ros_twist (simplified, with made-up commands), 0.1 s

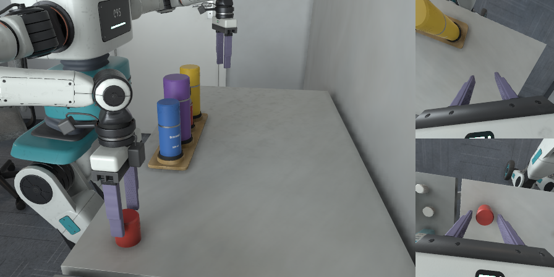R 299 -423 57, -1 0 -100, -1 100 0, 74. L 390 400 168, 0 0 -100, -50 86 0, 59. Base. Camera 552 -970 501, -15 89 -43, 99 16 0

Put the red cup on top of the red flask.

right_twist: {linear: {x: -0.002, y: 0.001, z: -0.054}, angular: {x: 0.00, y: 0.00, z: 0.00}}
right_gripper: {position: 0.074}
left_twist: {linear: {x: 0.000, y: 0.000, z: 0.000}, angular: {x: 0.00, y: 0.00, z: 0.00}}
left_gripper: {position: 0.059}
cmd_vel: {linear: {x: 0.000, y: 0.000}, angular: {z: 0.00}}
